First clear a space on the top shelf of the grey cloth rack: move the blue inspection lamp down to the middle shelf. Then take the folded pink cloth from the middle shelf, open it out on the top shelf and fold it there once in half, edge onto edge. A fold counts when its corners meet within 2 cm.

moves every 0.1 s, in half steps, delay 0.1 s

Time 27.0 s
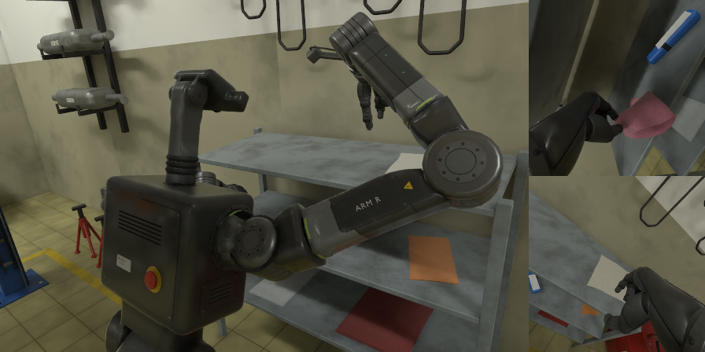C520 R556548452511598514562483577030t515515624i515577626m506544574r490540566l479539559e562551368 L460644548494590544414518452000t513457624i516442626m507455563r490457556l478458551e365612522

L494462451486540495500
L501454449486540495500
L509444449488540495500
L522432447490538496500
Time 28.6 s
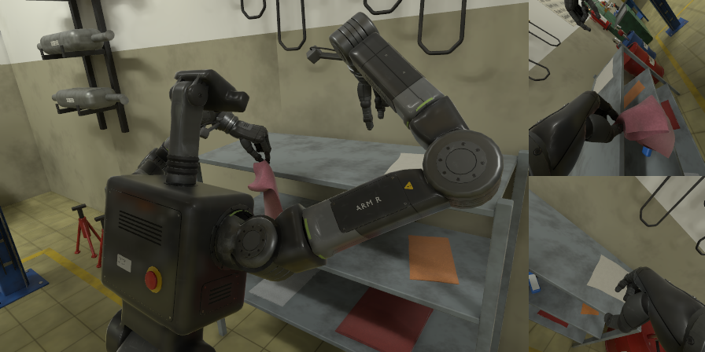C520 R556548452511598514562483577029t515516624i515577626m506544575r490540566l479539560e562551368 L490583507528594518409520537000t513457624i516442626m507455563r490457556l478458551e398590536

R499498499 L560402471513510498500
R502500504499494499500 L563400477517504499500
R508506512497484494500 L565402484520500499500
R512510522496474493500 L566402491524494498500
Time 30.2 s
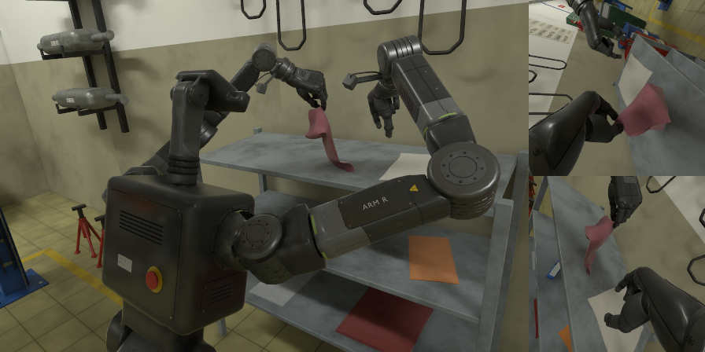C520 R567560473520597516487486598029t515516624i515577626m506544575r490540566l479539560e567559377 L533554524537581546416507554000t513457624i516442626m507455563r490457556l478458551e439561524

R500520547500464489500 L463582581496510502500
R496522548500464489500 L463582581496510504500
R493522551501462487500e500504544 L463582581496510504500
R488522557504462487500 L466580578499510504500
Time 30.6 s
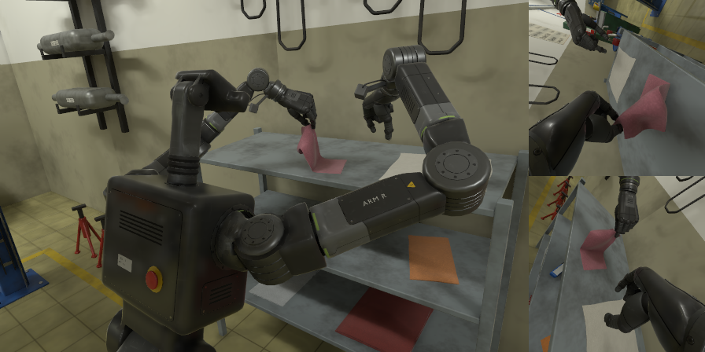C520 R568564483523595521462489592029t515516624i515577626m506544575r490540566l479539560e568561385 L527570540538583541420507560000t513457624i516442626m507455563r490457556l478458551e430575531

R482524560507464487500 L466578575499510504500
R478526564507464487500 L471574563500508506500e479534508
R477526566507464487500 L476568552502504507500
R474526566508464488500 L484556535503502506500
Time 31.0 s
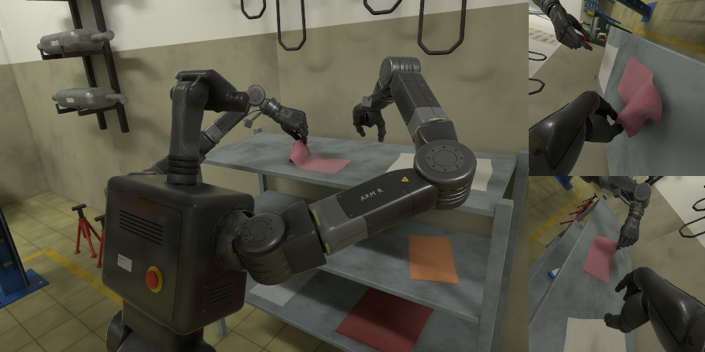C520 R565570496524592530439491578029t515516624i515577626m506544575r490540566l479539560e568563395 L522586554538584538424505565000t513457624i516442626m507455563r490457556l478458551e424585534

R474526563508466488500 L488544522503502506500
R477526560508468488500 L492528512
R478520556507470490500 L496512504
R482518546505474491500
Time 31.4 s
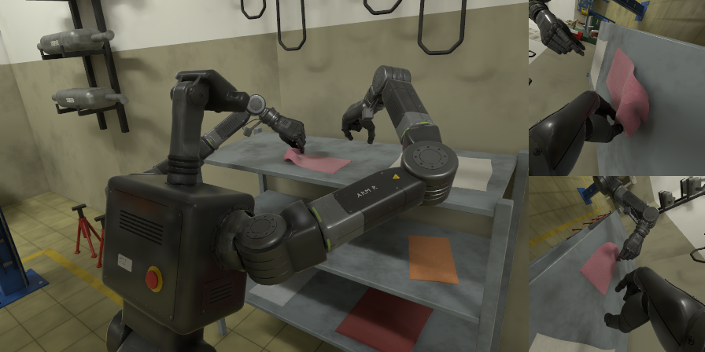C520 R561575509523589540422493562029t515516624i515577626m506544575r490540566l479539560e567566407 L520595558536585539425502566000t513457624i516442626m507455563r490457556l478458551e423588534

R484514537504480493500
R491508522504488496500
R495502509
hold
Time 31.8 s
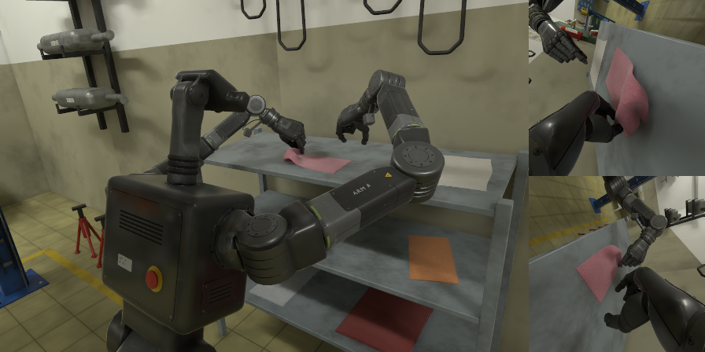C520 R558578516522587545414495551029t515516624i515577626m506544575r490540566l479539560e564568415 L520595558536585539425502566000t513457624i516442626m507455563r490457556l478458551e422589534

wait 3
R500498497
R500498494e500494497
hold
hold
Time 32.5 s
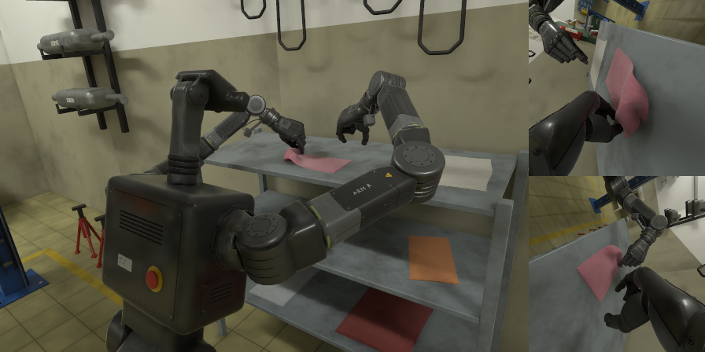C520 R558578516522587545414495551029t515516624i515577626m506544575r490540566l479539560e565568415 L520595558536585539425502566000t513457624i516442626m507455563r490457556l478458551e422589534

hold
R489514520499492499500
R479530540497484494500
R471542555497478492500
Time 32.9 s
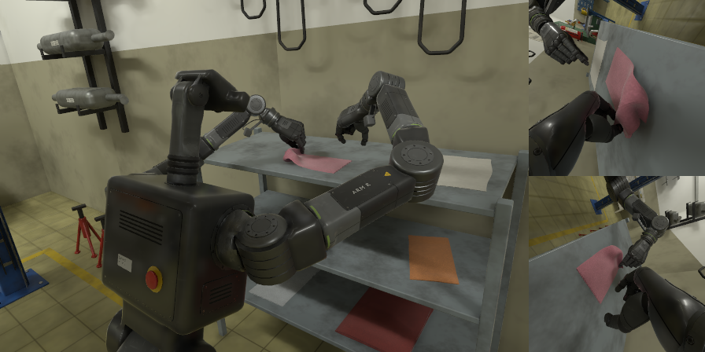C520 R557580518521587546413495548029t515516624i515577626m506544575r490540566l479539560e564568416 L520594558536585539425502566000t513457624i516442626m507455563r490457556l478458551e423589534

R468542555497478492500
R469544551498480493500
R472546542498484496500
R477544531498490496500
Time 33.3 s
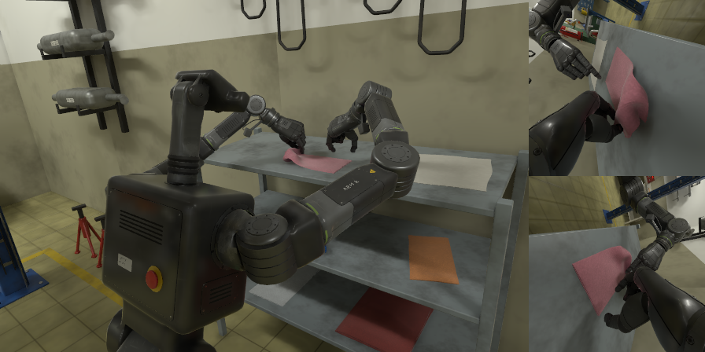C520 R552589529518587547406501535029t515516624i515577626m506544575r490540566l479539560e558571428 L520595558536585539425502566000t513457624i516442626m507455563r490457556l478458551e423589534

R481534518
R489520506
R494506500
hold
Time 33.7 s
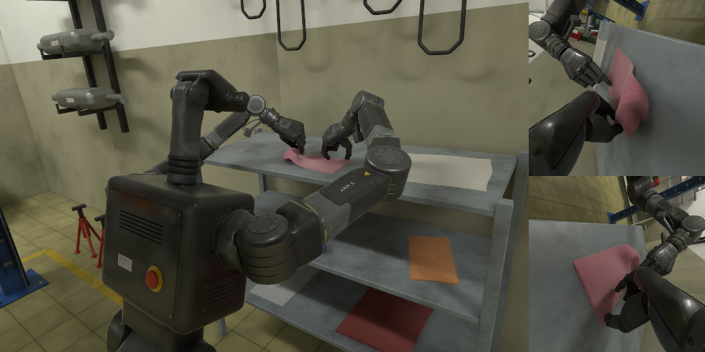C520 R549595533518587546405502532029t515516624i515577626m506544575r490540566l479539560e556574433 L520595558536585539425502566000t513457624i516442626m507455563r490457556l478458551e422589534

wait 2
R500500497
R498502496
R498504496
R499504499
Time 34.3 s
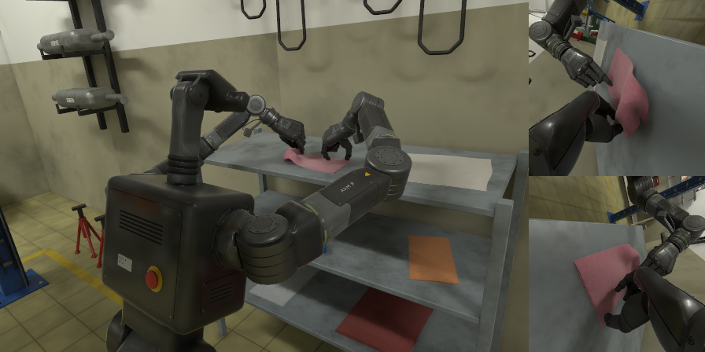C520 R549596533518587546405502533029t515516624i515577626m506544575r490540566l479539560e556575433 L520595558536585539424502566000t513457624i516442626m507455563r490457556l478458551e422589534

R499504499
R499504499
R500504497i500500499
hold
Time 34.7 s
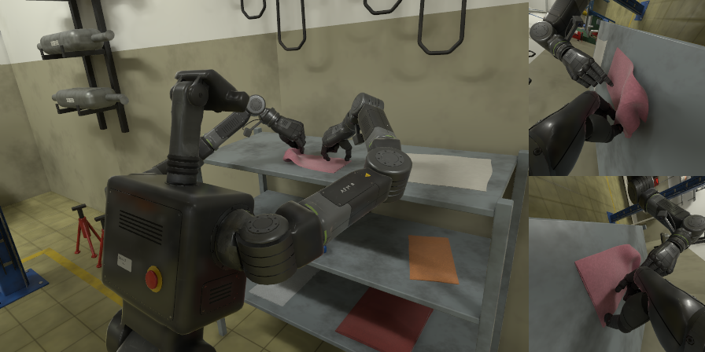C520 R548596533518587547405502533029t515516624i515577626m506544575r490540566l479539560e556575433 L520595558536585539425502566000t513457624i516442626m507455563r490457556l478458551e422589534

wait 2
Rt500503500i500498501
R496502499t500505500i500496501
R494504500t500505500
R494504500t501505500i501494500
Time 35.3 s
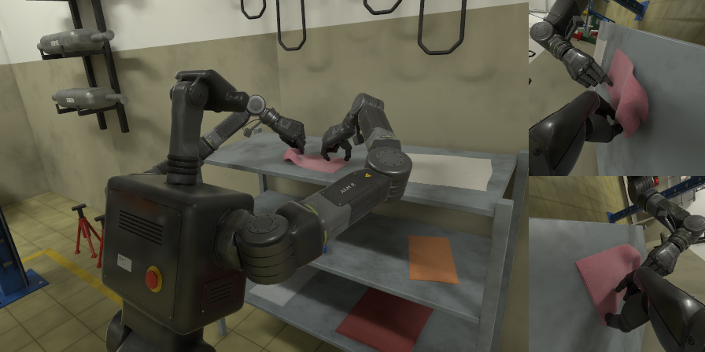C520 R548596533518587547405502533027t515518624i514576625m506544575r490540566l479539560e556575433 L520595558536585539425502566000t513457624i516442626m507455563r490457556l478458551e423589534

R494504500t501504500i501494500
R494504500t501504500i501494500
R494504500t500505500i500494500
R494504500498500496500t500505500i500493500
